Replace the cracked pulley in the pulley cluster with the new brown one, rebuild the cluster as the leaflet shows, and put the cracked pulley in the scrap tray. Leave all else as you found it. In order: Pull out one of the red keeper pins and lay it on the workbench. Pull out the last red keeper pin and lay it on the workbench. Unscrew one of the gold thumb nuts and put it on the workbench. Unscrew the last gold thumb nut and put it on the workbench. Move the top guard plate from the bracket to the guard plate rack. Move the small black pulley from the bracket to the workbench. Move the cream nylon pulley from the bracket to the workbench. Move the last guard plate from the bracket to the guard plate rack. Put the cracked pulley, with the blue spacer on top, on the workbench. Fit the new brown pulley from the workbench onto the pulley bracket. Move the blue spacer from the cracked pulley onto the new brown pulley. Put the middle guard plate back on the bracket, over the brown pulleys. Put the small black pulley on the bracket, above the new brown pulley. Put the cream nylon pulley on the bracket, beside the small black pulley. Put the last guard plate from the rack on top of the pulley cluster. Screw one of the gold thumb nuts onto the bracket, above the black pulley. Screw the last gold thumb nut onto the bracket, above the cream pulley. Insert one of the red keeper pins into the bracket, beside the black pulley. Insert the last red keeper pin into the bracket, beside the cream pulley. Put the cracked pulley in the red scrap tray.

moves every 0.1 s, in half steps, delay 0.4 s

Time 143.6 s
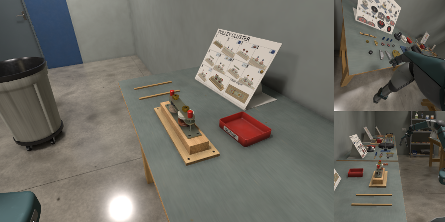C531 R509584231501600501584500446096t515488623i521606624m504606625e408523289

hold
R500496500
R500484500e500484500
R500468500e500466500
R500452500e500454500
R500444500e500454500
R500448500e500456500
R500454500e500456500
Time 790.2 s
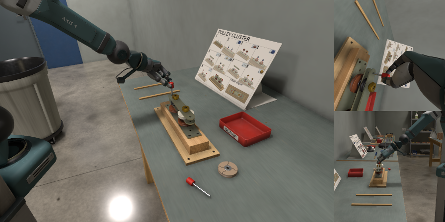C531 R497584447568571484526498597004t516533624i516560625m507545563e396493388

R499508498
R499512498500500500500
R499514498
R500514500
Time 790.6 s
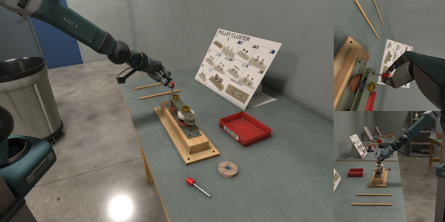C531 R497584447569571484526497597004t515533624i516560625m507545563e396493388

R500500500
hold
hold
hold
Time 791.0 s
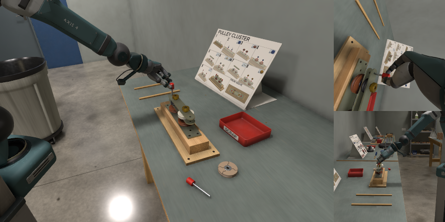C531 R497585446569571484526497597004t515533624i516560625m507545563e397493388

hold
hold
hold
hold
hold
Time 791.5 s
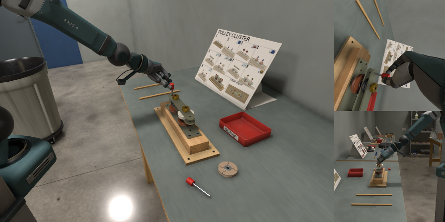C531 R497585446569571484526497597004t515533624i516560625m507545563e396494388

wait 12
Rt502513496i502485494
hold
hold
hold
hold
hold
hold
R498500501
hold
R500504500
R500506500
R500508500
R500512500
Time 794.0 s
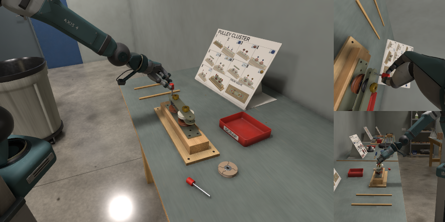C531 R497585446569571484526497597004t515533624i516559625m507545563e396493388

R500514500
R500516500
R500500500500500500500
Rt505513496i502486495
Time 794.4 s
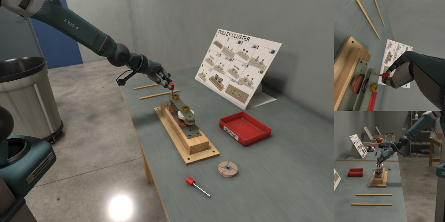C531 R497586447569571484526497597004t515533624i516559625m507545563e397494389

hold
hold
hold
hold
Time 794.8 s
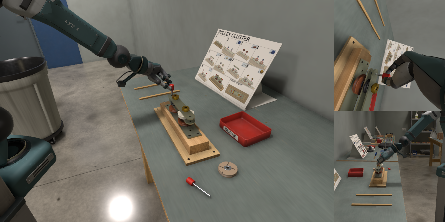C531 R497586447569570484526497597004t514533624i516559625m507545563e397494389

hold
R497500499
R497502499
R497504499
R498504501
R498506501
